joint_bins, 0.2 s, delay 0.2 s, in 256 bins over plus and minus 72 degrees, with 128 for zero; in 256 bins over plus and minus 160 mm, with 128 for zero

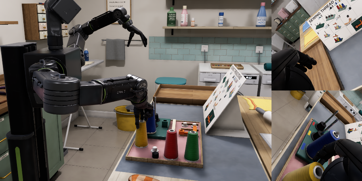R joints 94 67 -99 123 100 -49 -18, 425 -162 108, 0 0 -100, 34 94 0, 48, tips 13 9 104, 20 69 105, 5 70 105, -8 34 55, -18 33 50. L joints 30 113 1 110 110 -76 19, 393 411 366, 0 0 -100, -100 0 0, 81, tips 13 10 103, 18 -89 104, 3 -90 105, -11 -90 102, -24 -88 86. Torso joints 705. Base. Camera 436 -1170 500, -3 97 -25, 100 3 0

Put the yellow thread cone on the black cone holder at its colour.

128 128 128 128 128 128 128 62 128 127 127 128 131 128 128 131 127 128 128 128 128 128 128 128 128 128 128 128 128 128 255 128 128 128 128 128 128 128 128 128 128 128 128 128 128 128 128 128 128 128
